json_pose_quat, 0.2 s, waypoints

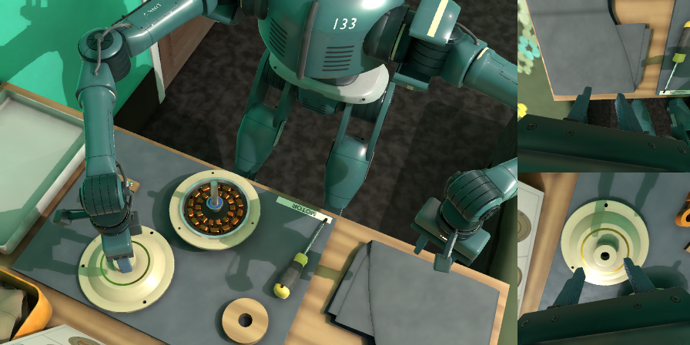R 597 -173 97, 0 0 -100, -77 -64 0, 64. L 401 363 191, 0 0 -100, -26 -97 0, 40. Base. Camera 938 228 1104, -51 -20 -83, -42 91 4
{"right": {"position": [0.597, -0.173, 0.097], "rotation": [0.000, 0.904, -0.426, 0.001], "gripper": 0.064}, "left": {"position": [0.401, 0.363, 0.191], "rotation": [0.001, 0.992, -0.130, -0.001], "gripper": 0.040}, "base": [0.000, 0.000, 0.000]}

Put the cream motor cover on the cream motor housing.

{"right": {"position": [0.598, -0.174, 0.094], "gripper": 0.056}}
